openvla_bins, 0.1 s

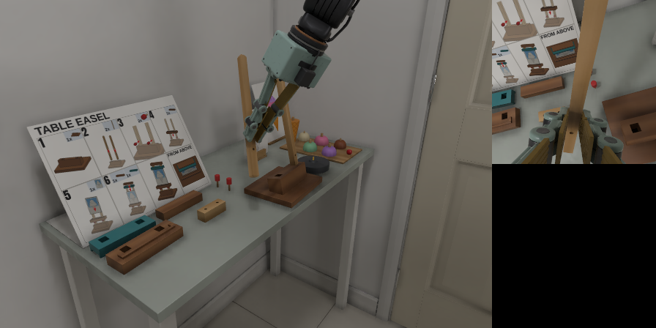R 24 -82 889, -44 75 50, 79 5 61, 17. Camera 486, -2 -92 -39

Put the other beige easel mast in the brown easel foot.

132 125 132 137 122 126 0
